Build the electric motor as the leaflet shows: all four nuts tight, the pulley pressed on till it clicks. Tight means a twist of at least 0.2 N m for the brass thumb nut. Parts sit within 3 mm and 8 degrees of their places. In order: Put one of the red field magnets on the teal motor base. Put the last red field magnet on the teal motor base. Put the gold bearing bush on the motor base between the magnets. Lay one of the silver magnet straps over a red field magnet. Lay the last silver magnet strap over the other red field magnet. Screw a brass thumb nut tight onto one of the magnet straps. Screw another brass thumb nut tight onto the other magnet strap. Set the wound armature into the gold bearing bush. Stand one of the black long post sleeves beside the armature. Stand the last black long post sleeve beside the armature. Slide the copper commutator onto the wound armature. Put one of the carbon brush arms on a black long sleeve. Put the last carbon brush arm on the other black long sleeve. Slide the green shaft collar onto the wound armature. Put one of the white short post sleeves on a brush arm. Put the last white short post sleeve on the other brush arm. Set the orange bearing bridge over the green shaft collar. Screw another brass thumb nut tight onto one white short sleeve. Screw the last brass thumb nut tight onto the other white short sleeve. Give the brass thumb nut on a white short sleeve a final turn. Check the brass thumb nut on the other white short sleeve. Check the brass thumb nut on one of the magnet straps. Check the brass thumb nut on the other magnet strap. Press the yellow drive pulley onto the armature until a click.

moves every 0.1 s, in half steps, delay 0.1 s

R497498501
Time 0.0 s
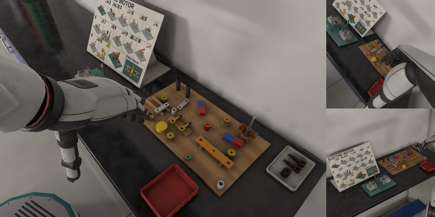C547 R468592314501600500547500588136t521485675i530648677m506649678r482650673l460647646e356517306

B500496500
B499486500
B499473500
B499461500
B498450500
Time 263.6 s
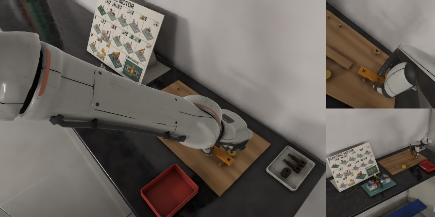C547 R537640342504600502574496567008t521544676i522584678m509562599r486557587l470557578e437520278

R426432550500474500500m500500496r500501496l500501497
R409444561502468501500m500500496r500501496l500501497
R401456567501462503500m500500496r499501496l500501497
R401466567499460502500m500500496l500501497
R398468570501458503500
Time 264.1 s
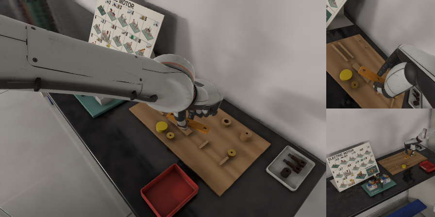C547 R516625357504600503552495585008t521544676i522584678m509562593r486558581l469558574e424514275

R399470569501456503500m500501497r500502499l500501499
R401470570501454503500
R401470570502452504500
R399470569502452504500r499502499
R399472569501452503500
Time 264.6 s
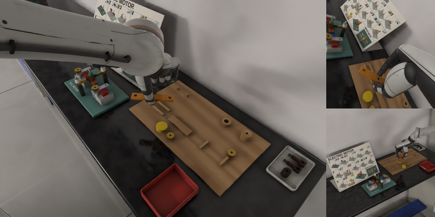C547 R489617377503600504512496599008t521544676i522584678m509563589r486560580l469560572e418513276

R398472570500452504500
R399472569500452504500
R398470570502454504500
R397470572502456504500
R399472569501460503500
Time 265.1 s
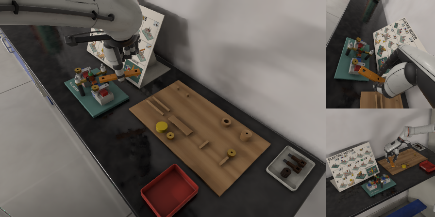C547 R461610396501600504469497595008t521544676i522584678m509563589r485561580l469560572e418514283

R397476569501460503500
R398484570501464503500
R405496568502470504500
R420520556502476504500
R442542539501484503500
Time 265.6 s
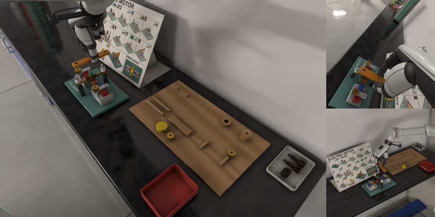C547 R435606415500600503439497579008t521544676i522584678m509564589r485561579l469560572e417519297

R468548520
R488540504503498502500
R500522496
R502506497
hold
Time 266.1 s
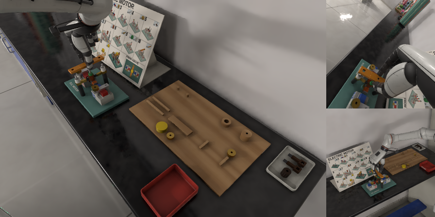C547 R429616419499600504435496576008t521544676i522584678m509564589r485561580l469560572e418523303

hold
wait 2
R502498497
R503498495
hold
hold
